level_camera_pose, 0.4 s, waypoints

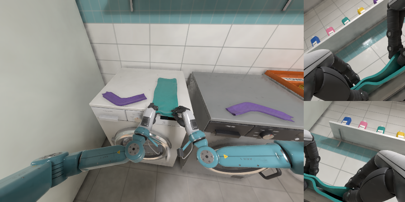R 113 371 353, -43 39 81, 8 -88 47, 0, tips 14 36 126, 21 51 126, 3 50 127. L 19 379 374, 31 43 85, -6 90 -43, 4, tips 18 -32 126, 21 -52 123, 4 -50 121. Base. Head 9 40. Camera 396, 0 65 76, 100 0 0
R528593338457539581508412547000t500500500i500500500m500500500 L505595343531543585494590457004t500500500i500500500m500500500 B500500500 E500500

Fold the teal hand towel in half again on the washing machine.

Rt502518494i499489496m501493496 L505596343531543585494590457036t495510497i499476502m501473505
